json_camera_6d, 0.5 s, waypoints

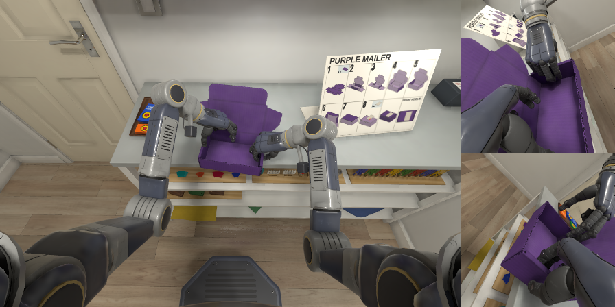R 109 14 697, -6 41 91, -98 -18 1, 9, tips 15 34 124, 24 58 126, 6 58 125, -10 40 66, -22 39 60. L -41 -45 665, 0 57 82, -95 25 -18, 83, tips 15 3 124, 24 -96 125, 6 -96 125, -10 -40 66, -21 -39 59. Base. Head 0 55. Camera 1415, 0 -57 -82
{"right": {"position": [0.109, 0.014, 0.697], "rotation": [-0.170, 0.896, -0.411, -0.984, -0.180, 0.014], "gripper": 0.009, "thumb": [0.015, 0.034, 0.124], "index": [0.024, 0.058, 0.126], "middle": [0.006, 0.058, 0.125], "ring": [-0.010, 0.040, 0.066], "little": [-0.022, 0.039, 0.060]}, "left": {"position": [-0.041, -0.045, 0.665], "rotation": [0.308, 0.783, -0.541, -0.951, 0.253, -0.176], "gripper": 0.083, "thumb": [0.015, 0.003, 0.124], "index": [0.024, -0.096, 0.125], "middle": [0.006, -0.096, 0.125], "ring": [-0.010, -0.040, 0.066], "little": [-0.021, -0.039, 0.059]}, "base": [0.000, 0.000, 0.000], "head": [0.001, 0.962]}

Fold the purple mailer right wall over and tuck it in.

{"right": {"position": [0.107, -0.008, 0.713], "rotation": [-0.128, 0.900, -0.416, -0.989, -0.145, -0.011], "gripper": 0.000, "thumb": [0.017, 0.054, 0.117], "index": [0.022, 0.045, 0.122], "middle": [0.005, 0.047, 0.121], "ring": [-0.010, 0.040, 0.060], "little": [-0.020, 0.039, 0.055]}, "left": {"position": [-0.107, -0.068, 0.671], "rotation": [0.606, 0.652, -0.455, -0.795, 0.499, -0.345], "gripper": 0.084, "thumb": [0.015, 0.003, 0.124], "index": [0.024, -0.096, 0.125], "middle": [0.006, -0.096, 0.125], "ring": [-0.010, -0.040, 0.066], "little": [-0.021, -0.040, 0.059]}, "base": [0.000, 0.000, 0.000], "head": [0.001, 0.961]}
